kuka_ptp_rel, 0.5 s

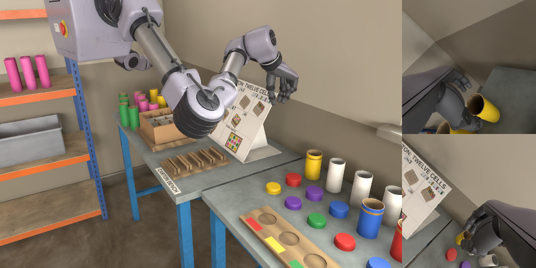R joints -6 49 132 34 -79 32, 438 -381 1074, 1 1 -100, 100 -1 1, 21, tips 15 29 124, 22 65 125, 5 65 125, -11 40 66, -27 37 60. L joints 38 23 45 -7 -56 43, 613 574 922, 0 0 -100, -64 -77 0, 65, tips 14 -6 124, 24 -86 125, 5 -87 125, -11 -40 66, -27 -38 59. Torso joints 558. Base. Camera -318 -987 1374, 54 74 -40, 80 -60 -4

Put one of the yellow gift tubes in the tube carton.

R: GRIP(20.7)
L: PTP_REL {A1 1.41, A2 -0.82, A3 -6.53, A4 -1.69, A5 5.14, A6 1.23}
L: GRIP(39.5)
L: SET_thumb({thumb_x 0.6, thumb_y -14.7, thumb_z 0.0})
L: SET_index({index_x -1.4, index_y 14.9, index_z 0.0})
L: SET_middle({middle_x 0.0, middle_y 13.5, middle_z 0.1})
